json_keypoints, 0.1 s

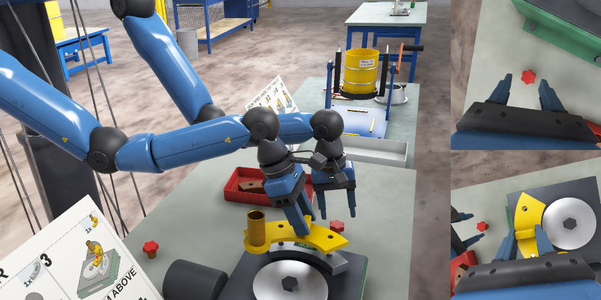R 640 155 147, 39 12 -91, 30 -95 0, 38. L 629 322 72, 17 3 -98, -84 -52 -17, 56. Base. Camera 981 -409 657, -62 64 -46, 74 67 -7
{"right": {"points": [592.7, 140.7, 256.5, 631.0, 182.4, 146.8, 648.1, 127.2, 147.0]}, "left": {"points": [608.0, 318.0, 190.2, 596.9, 302.5, 65.7, 661.0, 341.8, 78.5]}, "base": [0.0, 0.0, 0.000]}

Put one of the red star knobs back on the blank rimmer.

{"right": {"points": [593.1, 141.3, 253.2, 636.9, 164.5, 143.4, 642.8, 145.4, 143.6]}, "left": {"points": [613.1, 319.8, 185.7, 595.9, 302.5, 62.2, 660.9, 341.4, 71.3]}, "base": [0.1, -0.1, 0.000]}
